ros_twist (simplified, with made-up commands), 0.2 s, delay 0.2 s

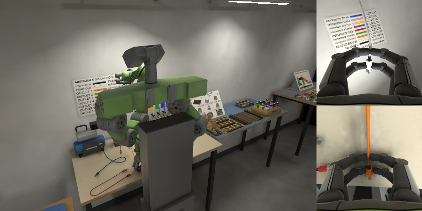R 299 -18 -2, 3 0 -100, 11 -99 0, 1, tips 19 -10 132, 18 7 132, -18 15 131, -18 -15 131. L 496 17 642, 86 34 -38, -21 92 34, 0, tips 18 8 131, 18 -6 131, -18 -11 129, -18 11 129. Base. Camera -754 381 982, 81 -43 -39, -48 -88 -3

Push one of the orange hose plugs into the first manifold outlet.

right_twist: {linear: {x: -0.005, y: 0.002, z: 0.018}, angular: {x: 0.00, y: 0.00, z: 0.00}}
right_gripper: {position: 0.000}
right_thumb: {thumb_x: 0.000, thumb_y: 0.066, thumb_z: -0.048}
right_index: {index_x: 0.000, index_y: -0.095, index_z: -0.083}
right_middle: {middle_x: 0.000, middle_y: -0.097, middle_z: -0.071}
right_ring: {ring_x: 0.000, ring_y: 0.097, ring_z: -0.071}
left_twist: {linear: {x: 0.000, y: 0.000, z: 0.000}, angular: {x: 0.00, y: 0.00, z: 0.00}}
left_gripper: {position: 0.000}
left_thumb: {thumb_x: 0.000, thumb_y: 0.000, thumb_z: 0.000}
left_index: {index_x: 0.000, index_y: 0.000, index_z: 0.000}
left_middle: {middle_x: 0.000, middle_y: 0.000, middle_z: 0.000}
left_ring: {ring_x: 0.000, ring_y: 0.000, ring_z: 0.000}
cmd_vel: {linear: {x: 0.000, y: 0.000}, angular: {z: 0.00}}
